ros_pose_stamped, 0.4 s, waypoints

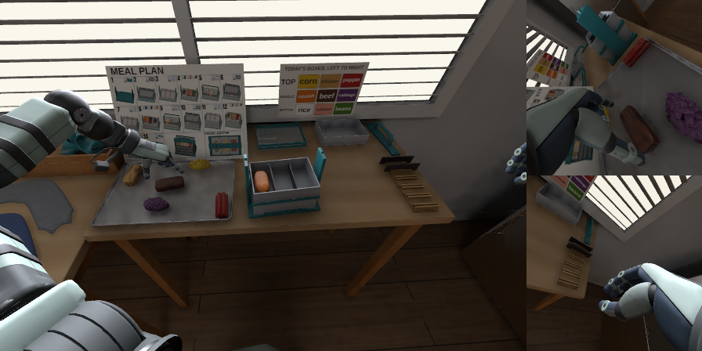R 544 -299 237, 0 0 -100, 99 -10 0, 12, tips 13 27 105, 20 52 105, 6 52 105, -8 34 55. L 445 453 62, 3 3 -100, -58 81 1, 58, tips 12 10 103, 12 -85 105, 5 -36 62, -8 -34 55. Base. Head 21 46. Camera 129 30 514, 65 25 -72, 35 -94 0
right_pose: {position: {x: 0.5437, y: -0.2992, z: 0.2366}, orientation: {x: 0.742, y: 0.670, z: 0.002, w: 0.002}}
right_gripper: {position: 0.0123}
right_thumb: {thumb_x: 0.0128, thumb_y: 0.0269, thumb_z: 0.1048}
right_index: {index_x: 0.0204, index_y: 0.0517, index_z: 0.1055}
right_middle: {middle_x: 0.0055, middle_y: 0.0519, middle_z: 0.1053}
right_ring: {ring_x: -0.0082, ring_y: 0.0336, ring_z: 0.0555}
left_pose: {position: {x: 0.4451, y: 0.4532, z: 0.0618}, orientation: {x: -0.306, y: 0.952, z: 0.011, w: 0.021}}
left_gripper: {position: 0.0583}
left_thumb: {thumb_x: 0.0121, thumb_y: 0.0100, thumb_z: 0.1033}
left_index: {index_x: 0.0125, index_y: -0.0853, index_z: 0.1050}
left_middle: {middle_x: 0.0053, middle_y: -0.0364, middle_z: 0.0623}
left_ring: {ring_x: -0.0082, ring_y: -0.0338, ring_z: 0.0550}
base: {forward: 0.0000, left: 0.0000, turn_left: 0.000}
head: {pan: 0.362, tilt: 0.799}

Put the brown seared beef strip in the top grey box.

right_gripper: {position: 0.0120}
right_thumb: {thumb_x: 0.0130, thumb_y: 0.0269, thumb_z: 0.1048}
right_index: {index_x: 0.0204, index_y: 0.0518, index_z: 0.1055}
right_middle: {middle_x: 0.0055, middle_y: 0.0512, middle_z: 0.1053}
right_ring: {ring_x: -0.0082, ring_y: 0.0336, ring_z: 0.0556}
left_pose: {position: {x: 0.4459, y: 0.4527, z: 0.0360}, orientation: {x: -0.302, y: 0.953, z: 0.010, w: 0.021}}
left_gripper: {position: 0.0580}
left_thumb: {thumb_x: 0.0122, thumb_y: 0.0100, thumb_z: 0.1033}
left_index: {index_x: 0.0124, index_y: -0.0889, index_z: 0.1035}
left_middle: {middle_x: 0.0053, middle_y: -0.0365, middle_z: 0.0615}
left_ring: {ring_x: -0.0082, ring_y: -0.0338, ring_z: 0.0548}
base: {forward: 0.0002, left: -0.0001, turn_left: 0.000}
head: {pan: 0.360, tilt: 0.800}
